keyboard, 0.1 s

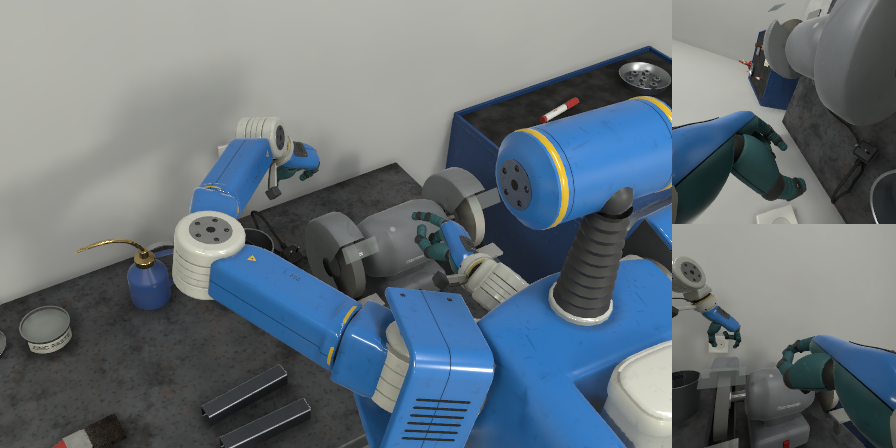R 166 994 1042, -59 69 42, 16 -41 90, 0, tips 33 78 94, 29 110 122, 5 41 64. L -67 1012 1256, -28 88 38, -86 -5 -52, 32, tips 15 -15 124, 15 -79 126, 6 -44 74. Base. Camera 2102, 2 67 74, 100 -2 0

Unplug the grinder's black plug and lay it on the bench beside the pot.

esc
